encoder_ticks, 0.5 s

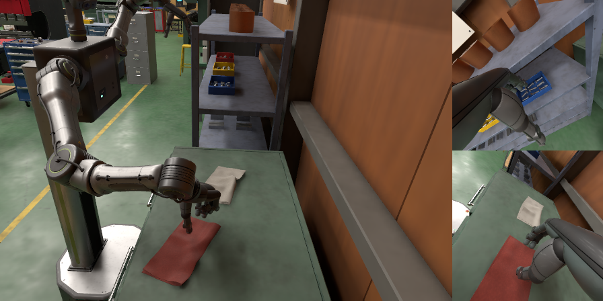R joints 34 61 59 90 -100 -78, 605 -629 1128, 0 1 -100, 37 93 1, 55, tips 18 19 148, 28 92 149, 8 92 149, -12 48 79, -26 46 71. L joints 42 117 130 111 -78 48, 400 407 1498, 0 0 -100, -100 0 0, 114, tips 18 13 147, 25 -124 148, 5 -125 149, -15 -125 145, -33 -123 122. Torso joints 896. Camera 681 -1287 1707, 0 88 -47, 100 2 5
2432,2745,2717,3077,912,1163,55,18,19,148,28,92,149,8,92,149,-12,48,79,-26,46,71,2525,3384,3522,3311,1162,2592,114,18,13,147,25,-124,148,5,-125,149,-15,-125,145,-33,-123,122,896

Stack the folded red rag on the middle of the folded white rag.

2419,2732,2705,3067,927,1142,55,18,19,148,28,92,149,8,92,149,-12,48,79,-25,46,71,2525,3384,3522,3312,1163,2592,114,18,13,147,25,-124,148,5,-124,149,-15,-125,145,-33,-123,122,896
